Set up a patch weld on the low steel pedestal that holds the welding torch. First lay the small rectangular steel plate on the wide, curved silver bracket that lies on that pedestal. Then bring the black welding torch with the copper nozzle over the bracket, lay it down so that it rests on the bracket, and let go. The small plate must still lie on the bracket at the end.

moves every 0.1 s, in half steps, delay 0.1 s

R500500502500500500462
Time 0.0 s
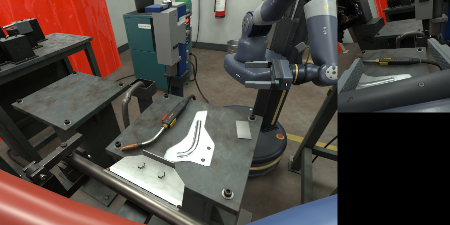C538 R556578394405506529529488595110e607503422

R500502502502498494500
R500506500505496486500
R500510500507494478500
R500516498511492473500
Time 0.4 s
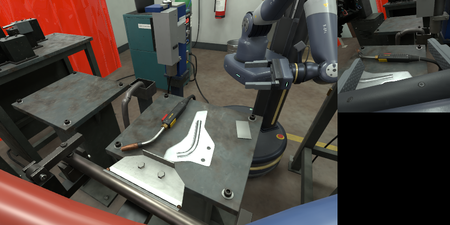C538 R557579394405514527525482595110e607500424

R500518498512490469500
R502520500512488467500
R502518500512488465500
R502518498510486464500
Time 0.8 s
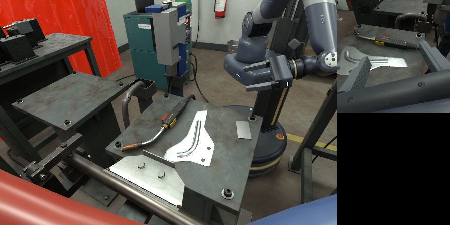C538 R557584393409534522511469594076e605495429

R502520496510484466500
R504520498510484468500
R504520498508482468500
R504518496506482468500
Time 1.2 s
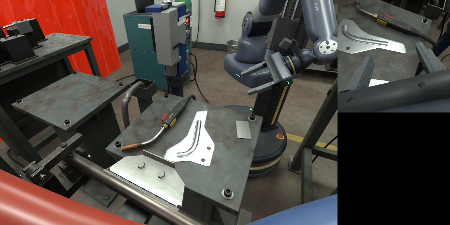C538 R558588393417554514491462592072e602489436

R504518498506480468500
R504518498506478468500
R506518496504478470500
R506520496501478472500
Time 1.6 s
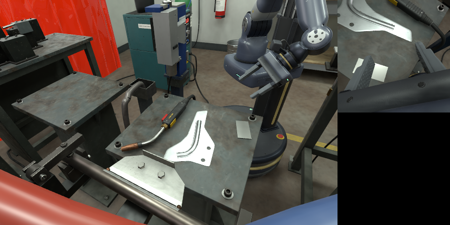C538 R559592392430572505468463587072e599485442

R506520496501476472500
R504518496499474472500
R506520496497472474500
R506520494495472476500
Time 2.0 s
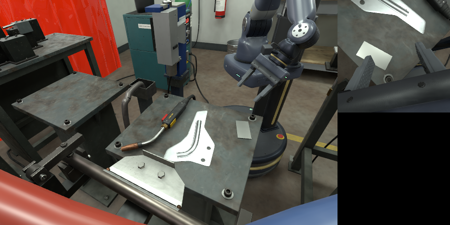C538 R560597391446584493445471579072e595482447

R506520494493470478500
R504518494491470480500
R506520496491468482500
R506520494489468483500
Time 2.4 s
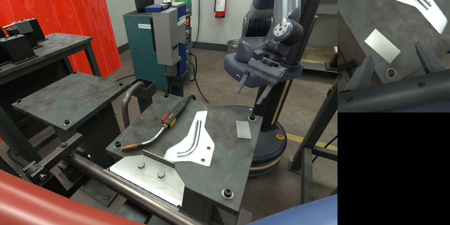C538 R561602389463591479425485565072e591480451

R504518494487468485500
R504520494485468489500
R504520494482468493500
R504520494480468497500
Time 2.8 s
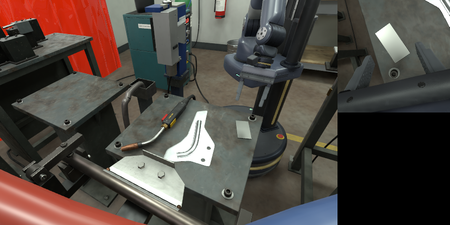C538 R563606387478590462411498546072e587481451

R504520496480468501500
R502522496480470505500
R500518496482476509500
R500512496484482509500
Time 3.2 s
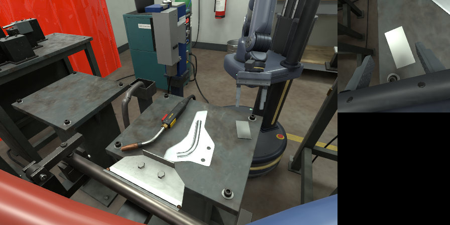C538 R563611386486583445403500526072e582484447

R502506498490488507500
hold
R500500502
hold
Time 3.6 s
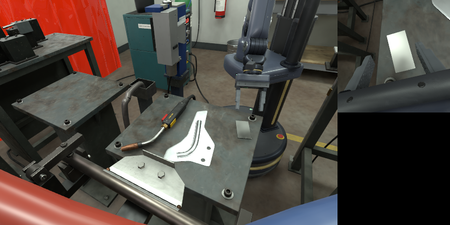C538 R563612386486580441402498521072e581485445

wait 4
R500498504
hold
hold
R500502500
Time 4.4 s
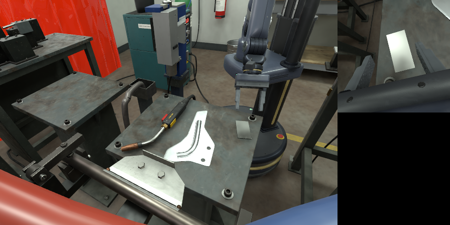C538 R563612386486580441402498521072e581485445

R496516494502498498500
R493536488504498498500
R489556481506500498500
R487566477506500496500
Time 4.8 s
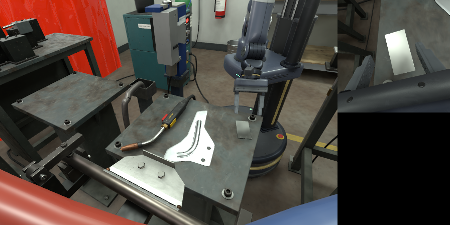C538 R562619383488582443402499520072e578490438

R489560481506500496500
R493544490504500498500
R496528496502500500500
R498518498502500500500
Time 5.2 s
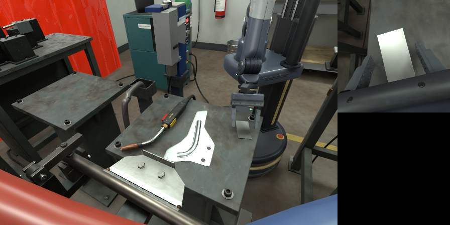C538 R560630380489584446402500520072e574499429

R500510498
R500508500
hold
hold
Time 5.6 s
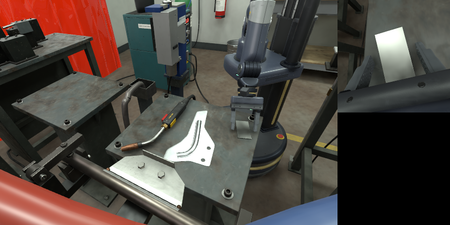C538 R560632379489584447402500520072e573500428

hold
R500502502500500500460
R500502502500500500460
R500502502502500500460
R500502502502500500460
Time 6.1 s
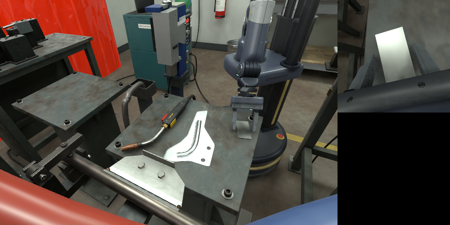C538 R560632379489584447402500519054e574500428

R498502502500500500460
R498502502500500500490
R498494502498500500490
R498478502496500502490
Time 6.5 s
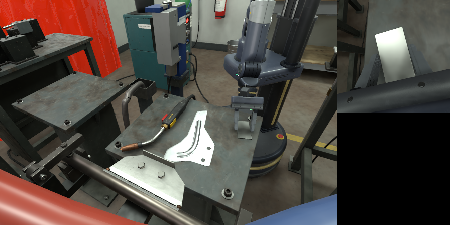C538 R560632380490584447402500519050e574500428

R498464500
R500462500496500502500
R500470500496500502500
hold
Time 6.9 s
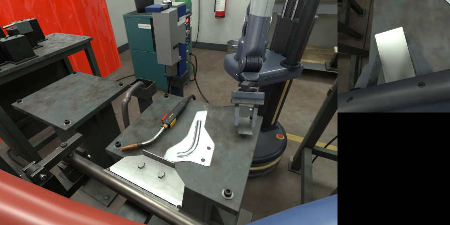C538 R560625379488582444402499519050e575495433

R500494502498500500500
hold
hold
R485498489498504496500
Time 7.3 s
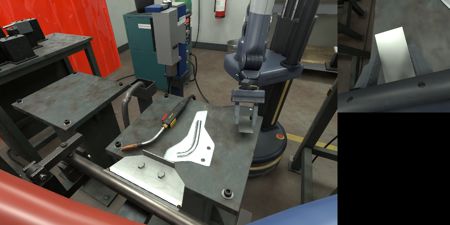C538 R560624379488582444402499519050e575495433

R465498476495506490500
R452498467495506486500
R444498465497506486500
R440498463499508490500
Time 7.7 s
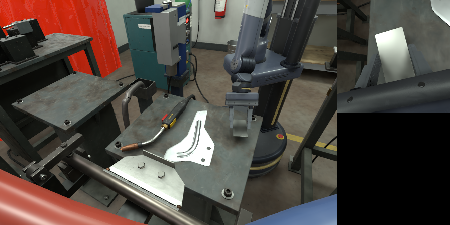C538 R551624373493581442403509524050e568498433

R438498465502508492500
R438498465504506496500
R438498465504506500500
R438498465506508504500
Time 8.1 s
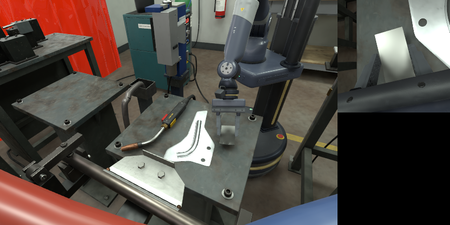C538 R537625364493583444405511529050e562502432

R438498467506508506500
R438498467506508508500
R440500469507510510500
R451510473505510510500
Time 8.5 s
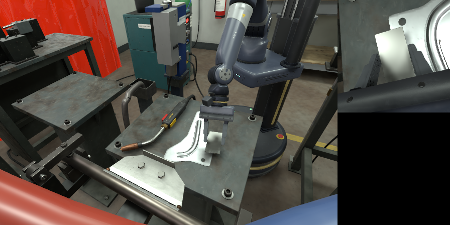C538 R523625357485585449406504535050e559507429

R465520482502506508500
R480524491500504506500
R492518498
R502514502
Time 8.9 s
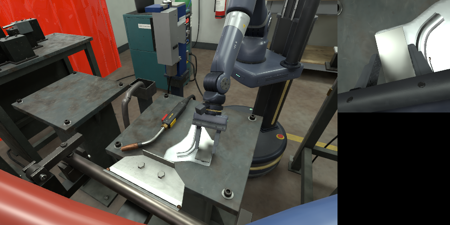C538 R518630354479584450408500538050e557512425

R502506502
R502502502
hold
hold
R502502502500500500510
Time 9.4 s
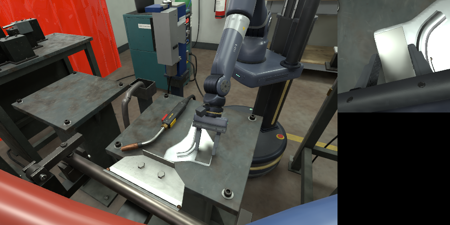C538 R518631354479584450408500538050e557513425

R502502502500500500506
hold
hold
R500488500498498500500
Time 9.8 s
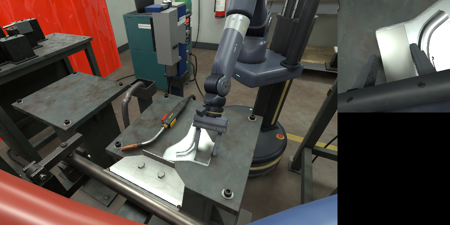C538 R518631354479584450408499538056e557513425

R500464500496498500500
R495436514494498502513
R488420537494500504500
R481428563
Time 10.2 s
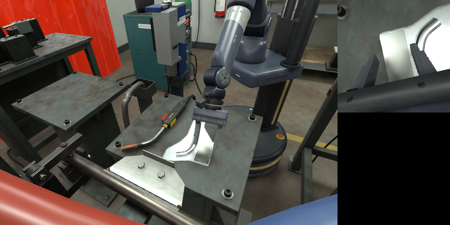C538 R517619357478582447407499537065e559504431

R476456583
R471476597500502498500
R471484603500506496500
R471486605500508498500
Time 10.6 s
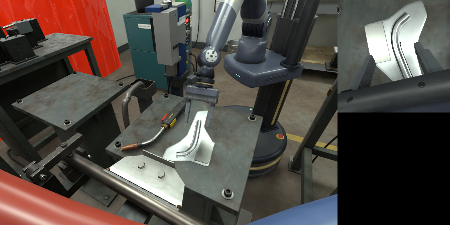C538 R511612377478582447408501539069e557495444

R469486605500510500500
R469486605500510500500
R469486603498510502500
R471488591498512502500
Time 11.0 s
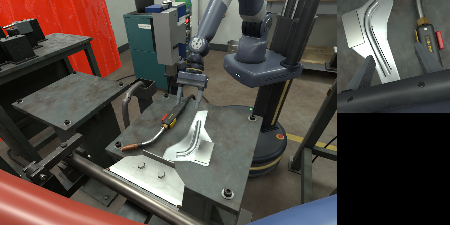C538 R504610399474581448411501546069e555490456

R478492571498510502500
R488494545500506502500
R495498522
hold
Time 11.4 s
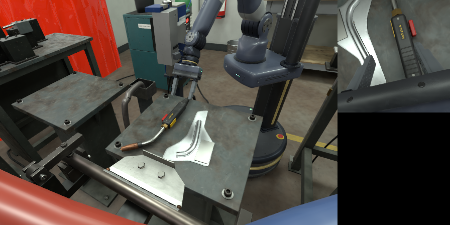C538 R501608409470581449414500551069e554488462

hold
hold
R490516497
R478538493
R470560490
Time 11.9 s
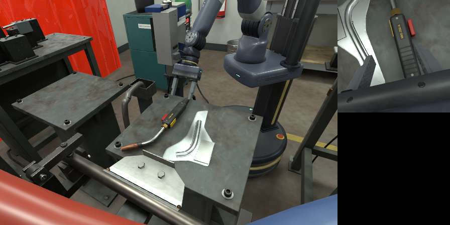C538 R500611409470581449414500551069e550491460

R466570490
R474564493
R486554495
R494536498498500502500
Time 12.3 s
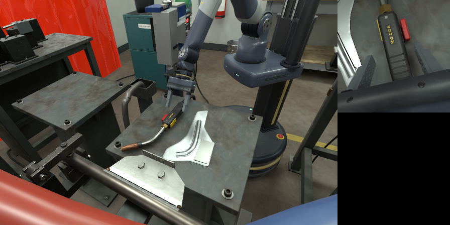C538 R494625407471581449414500550069e540502454

R498522500
R500512500
R502508500
hold
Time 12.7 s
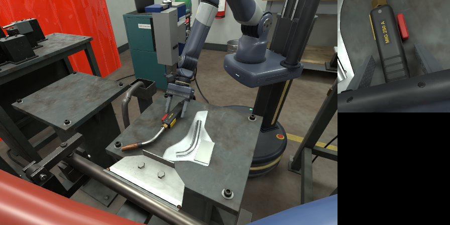C538 R493630406470581449414500550069e538505453

hold
hold
R500498502500500500460
R500498502500500500460
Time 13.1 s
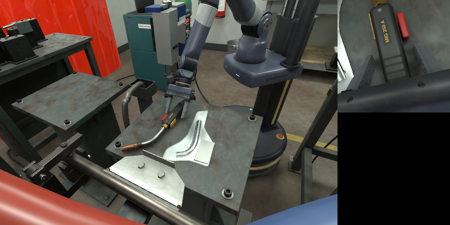C538 R493631406470581449414500550063e538505453

R500498502500500500460
R502498500500500500460
R502498500500500500460
R502498502500500500490
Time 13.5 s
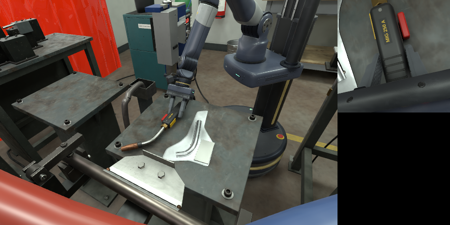C538 R493631406470581449414500550040e538505453

R502488502500500500490
R502468502500500500490
R500450500
R500442502
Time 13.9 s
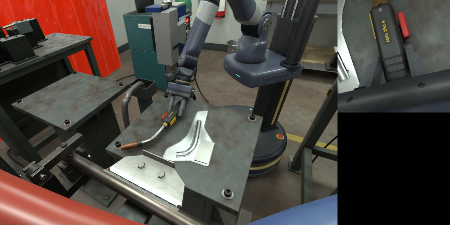C538 R493626406471581450414500551040e541501454

R500454502
hold
hold
R500494502
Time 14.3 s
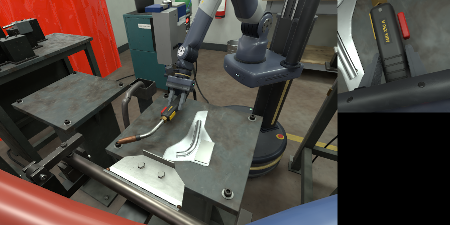C538 R493621406471581449414500551040e543498456

hold
hold
hold
hold
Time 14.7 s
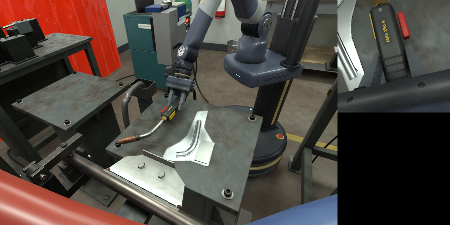C538 R493621406471581449414500551040e543498456

hold
R511494485500498502500
R520494463
R533494440498498502500
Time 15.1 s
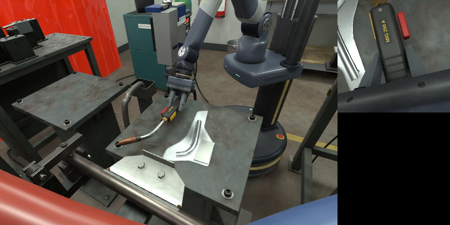C538 R495621402471581449413500550040e545498454

R540494426498496500500
R546492416
R547492412
R549492412498496502500
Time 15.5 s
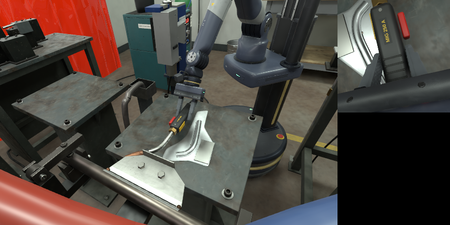C538 R506621382471581449413500549040e551499444

R544496416
R533510436
R520524459
R507524478
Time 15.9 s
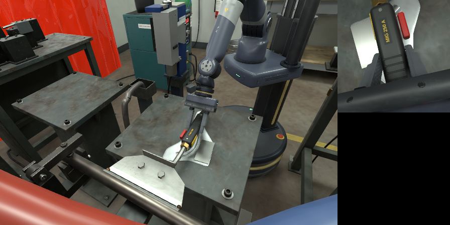C538 R512625371472581449412500547040e555504435

R499516490
R494506496496500502500
R496500496
hold
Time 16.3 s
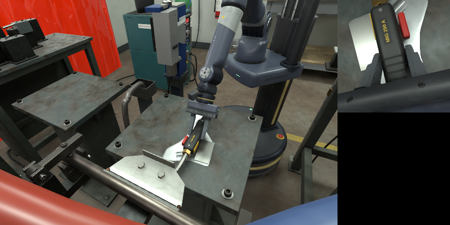C538 R512628370472581448411500546040e554507433

R498498498
hold
hold
R498500498500502498516
hold
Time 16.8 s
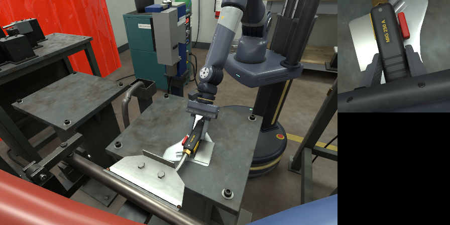C538 R512628370472581448412500547040e554507433

hold
hold
hold
R500498502
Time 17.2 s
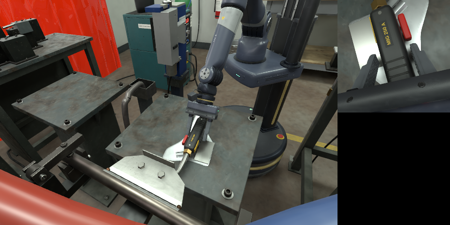C538 R512629369472581448412500547056e554507432

R500488502498500502500
R502466504496498504500
R505440510496500506529
R509420518494500506500
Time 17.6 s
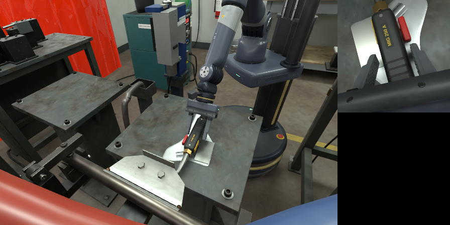C538 R512624370471579447412499547056e556503436

R515412527494500506500
R518412537494500506500
R518424535494502504500
R515442529496502502500
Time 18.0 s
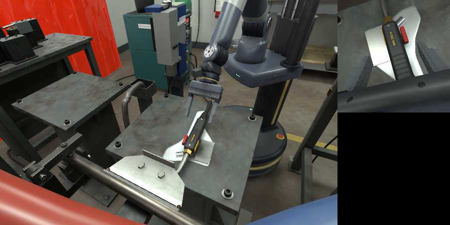C538 R515605376468576443412498547085e564489447

R509466518498500502500
R504484508
hold
R502500502
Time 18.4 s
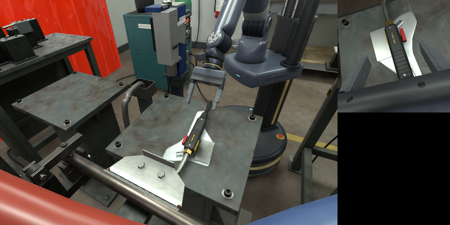C538 R517599379467574442412498548085e567486451

hold
hold
hold
hold
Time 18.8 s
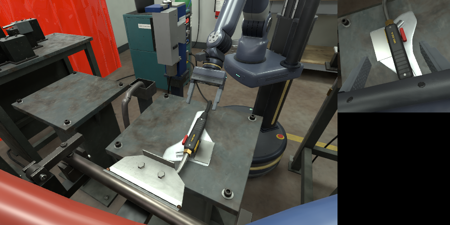C538 R517599379467574442412498548085e567486451

hold
hold
hold
hold
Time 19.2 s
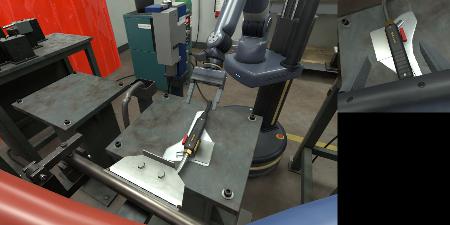C538 R517599379467574442412498548085e567486451

hold
hold
hold
hold
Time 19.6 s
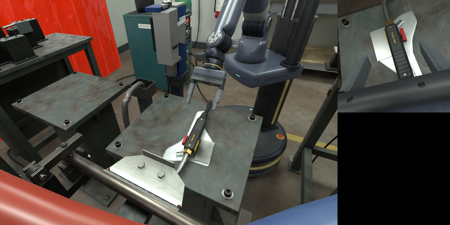C538 R517599379467574442412498548085e567486450

done
